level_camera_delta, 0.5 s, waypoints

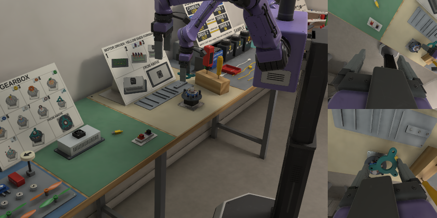R 120 758 1741, 0 100 0, 27 0 96, 80. L 7 521 1425, 0 100 0, 32 0 95, 94. Base. Camera 895, 1 48 88, 100 -2 0

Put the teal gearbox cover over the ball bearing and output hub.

R532534435500487500490 L500500500 B500500499
